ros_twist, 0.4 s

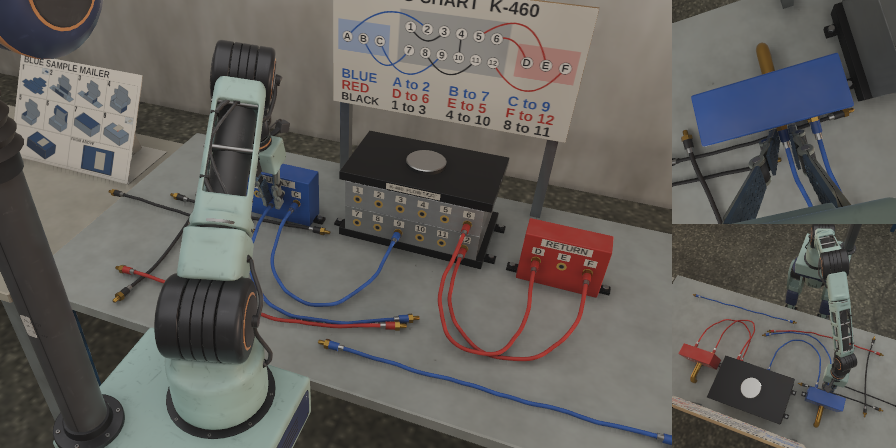R 653 236 927, 25 -1 -97, -2 -100 0, 18. Base. Camera -428 -351 1782, 74 29 -61, 37 -93 0

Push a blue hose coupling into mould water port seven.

twist: {linear: {x: 0.000, y: 0.000, z: 0.000}, angular: {x: 0.00, y: 0.00, z: 0.00}}
gripper: {position: 0.031}
cmd_vel: {linear: {x: -0.001, y: 0.000}, angular: {z: 0.001}}
